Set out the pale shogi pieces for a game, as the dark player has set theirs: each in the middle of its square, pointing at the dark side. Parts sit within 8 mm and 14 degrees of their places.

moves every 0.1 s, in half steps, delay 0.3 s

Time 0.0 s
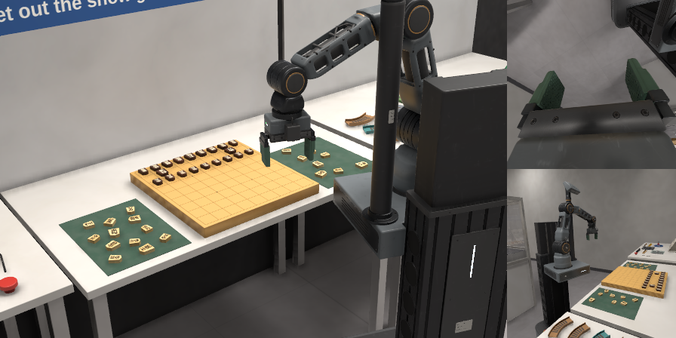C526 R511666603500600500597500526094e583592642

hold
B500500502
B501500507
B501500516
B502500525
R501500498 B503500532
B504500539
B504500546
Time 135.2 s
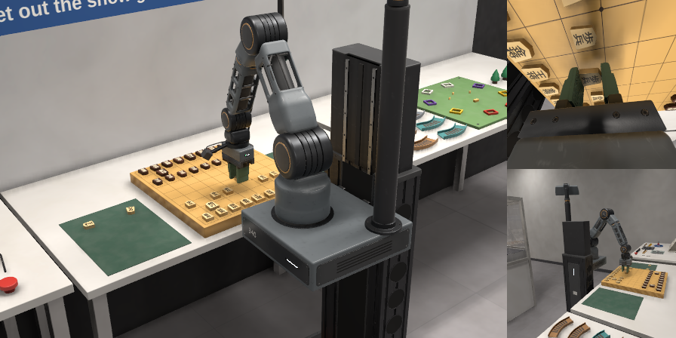C526 R478727702500600500441500581029e499605661

R500530500
R498524499
R498516499
R500510500500500500510
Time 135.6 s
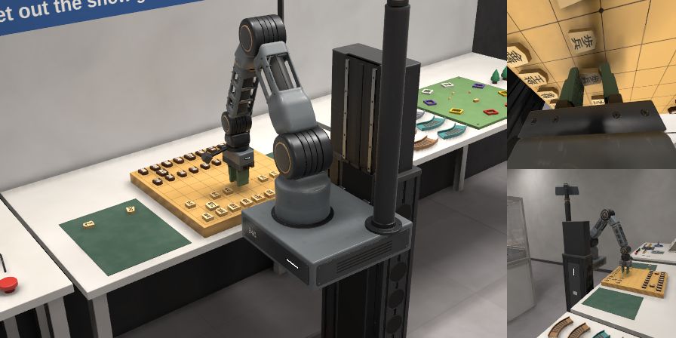C526 R478731702500600500442500582029e498608663

R500506500500500500509
hold
hold
hold
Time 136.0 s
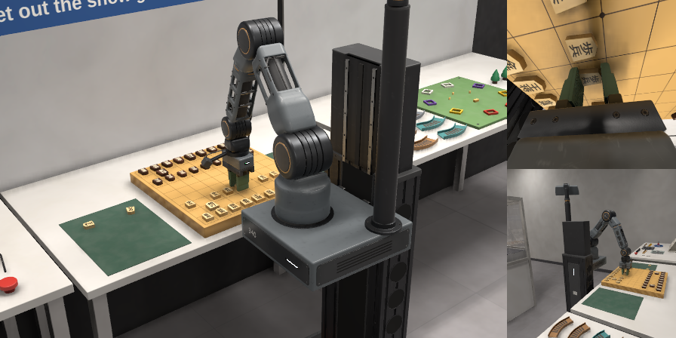C526 R478734702500600500442500582029e497609665

hold
hold
hold
R500478500
R496456500
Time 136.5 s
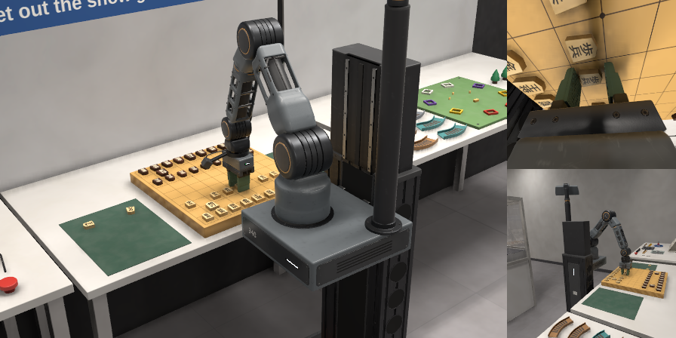C526 R478734702500600500442500582038e497610665

R473454490
R443466478
R411482469
R389492462500502500500
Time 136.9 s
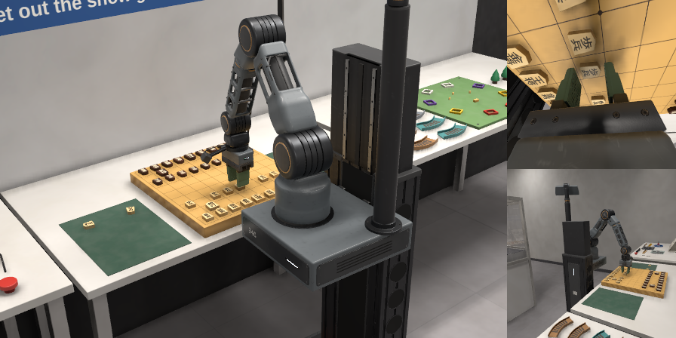C526 R476727701500600500442500582038e498606660

R380498458
R380500458499502502500
R382500457499502502500
R380500458
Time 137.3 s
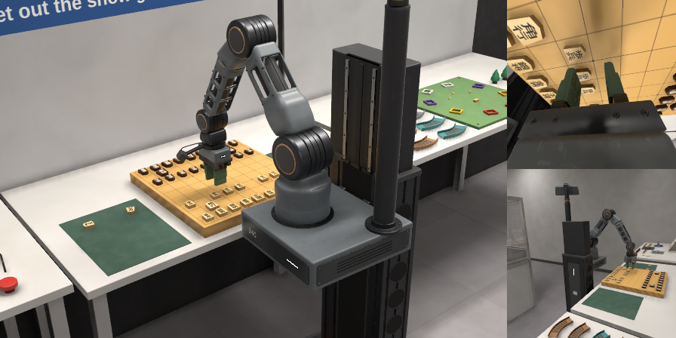C526 R454725693501600500443500582038e488607655

R380500458500502500500
R380502458
R378502457499502502500
R380500458
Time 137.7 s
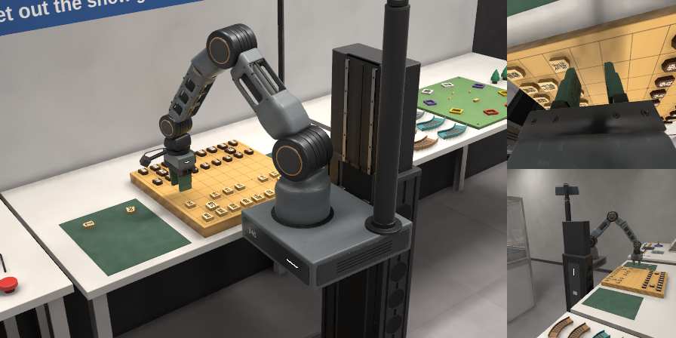C526 R433725686500600500444500583038e479610652

R380500458499502502500
R380500458
R380504458502502501500
R382508457
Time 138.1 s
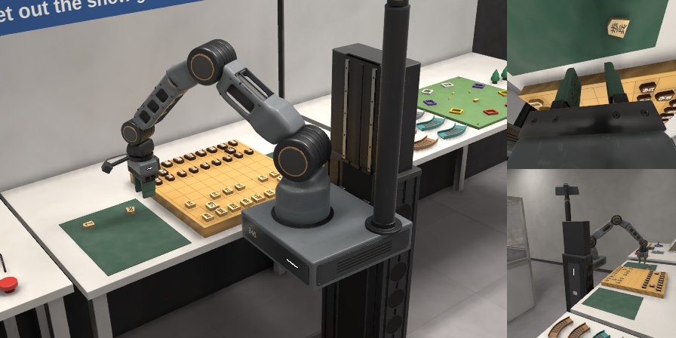C526 R405725676501600500445500584038e464621647

R392524461499502502500
R408540469499502502500
R439550480
R466546490
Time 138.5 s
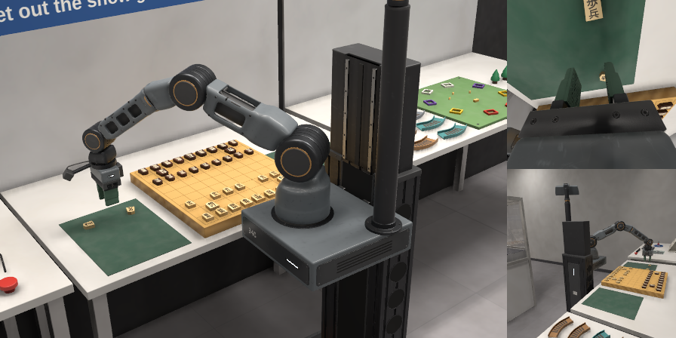C526 R381727667501600500446500584038e452638642

R488530497
hold
hold
hold
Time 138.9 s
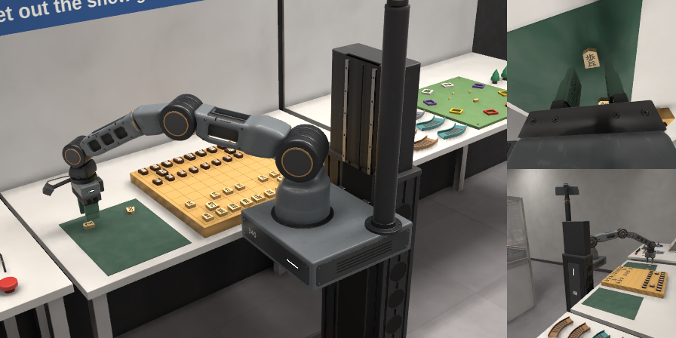C526 R372736664501600500447500585038e447653641

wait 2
R499500502
hold
R499500502
hold
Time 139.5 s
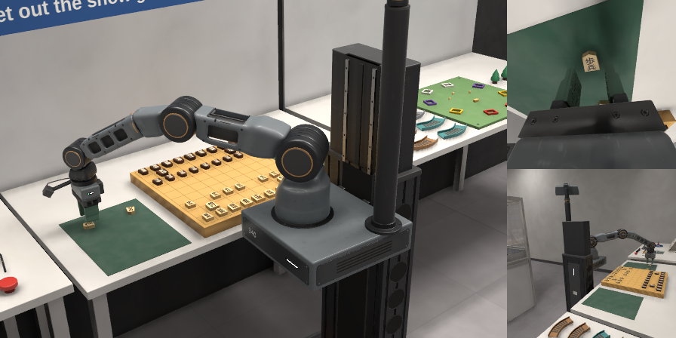C526 R372736664500600500447500585038e447653641

hold
hold
R501514498
R501528498
R501532498
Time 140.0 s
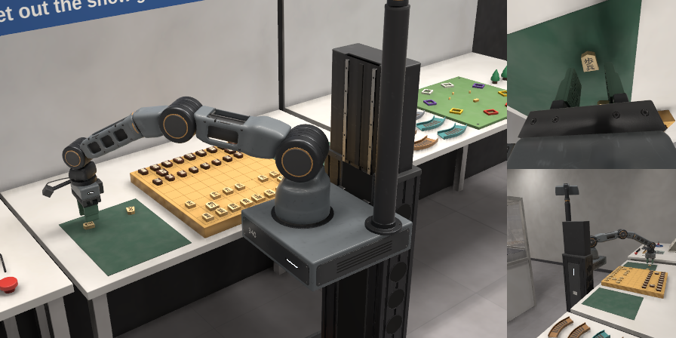C526 R372736664500600500447500585038e447653641

R500524500500502500479
R500516500
R500508500500500500500
R500502500
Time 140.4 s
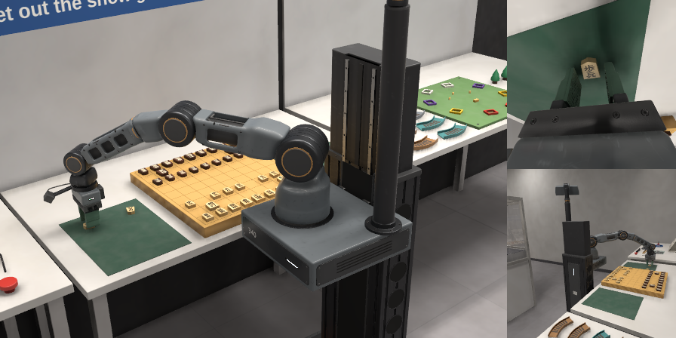C526 R372741664500600500447500585038e446656641

hold
hold
hold
hold
